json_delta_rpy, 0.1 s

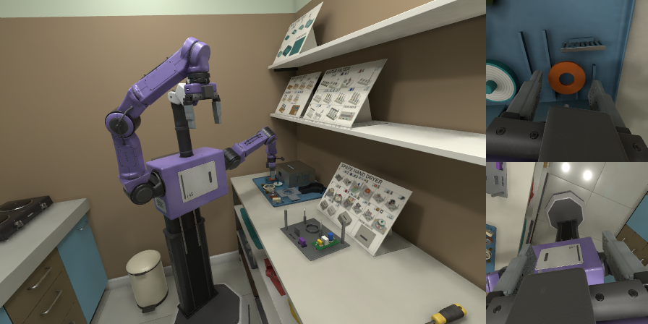R 351 -73 598, 0 0 -100, 0 -100 0, 94. L -56 762 38, 0 0 -100, -70 71 0, 66. Base. Camera 975 -497 682, -70 65 -30, 70 71 -8

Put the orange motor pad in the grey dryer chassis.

{"left": {"position": {"x": 0.0, "y": 0.3, "z": -0.8}}}
